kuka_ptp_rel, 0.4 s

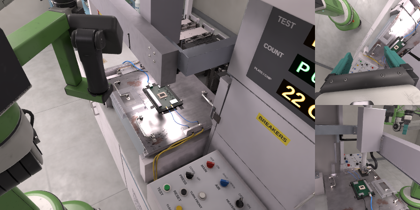R joints -151 101 63 97 -105 -115 48, 246 404 442, 0 0 -100, 0 100 0, 94. Torso joints 580. Camera 672 -125 813, -19 67 -72, 96 29 2

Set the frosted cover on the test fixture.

PTP_REL {A1 0.30, A2 0.79, A3 2.09, A4 -0.63, A5 0.39, A6 0.93, A7 1.32}
GRIP(88.0)
